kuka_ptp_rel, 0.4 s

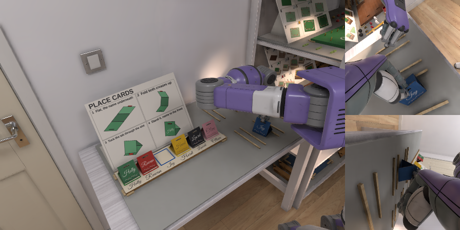R joints 95 48 -101 117 50 -9 -60, 462 18 870, 75 44 -50, -53 85 -5, 0, tips 22 44 80, 17 46 124, 6 44 74, -10 40 66. L joints 107 56 -93 123 77 -69 9, 397 152 878, -20 33 -93, -47 80 38, 0, tips 16 -41 123, 21 -54 125, 4 -53 124, -13 -51 122. Torso joints 412. Base. Camera -381 595 1531, 81 -4 -58, -11 -99 -9

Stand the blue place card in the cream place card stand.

L: PTP_REL {A1 0.27, A2 0.44, A3 0.23, A4 0.53, A5 0.35, A6 -0.32, A7 0.01}
